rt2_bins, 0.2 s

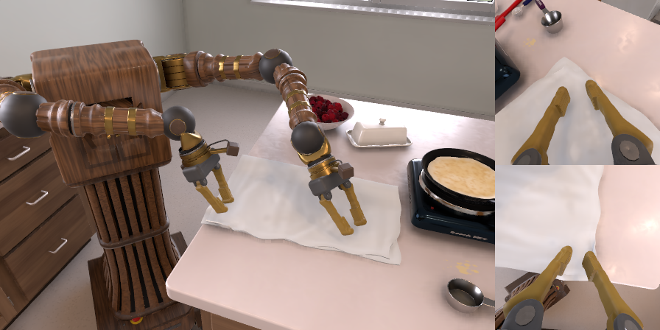R 530 183 963, 34 32 -88, 68 -73 0, 20. L 708 410 960, 70 17 -69, 24 -97 0, 29. Camera 1116 -41 1514, -73 35 -58, 43 90 1

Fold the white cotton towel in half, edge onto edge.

0 118 113 126 142 112 129 235 128 128 128 128 128 128 182
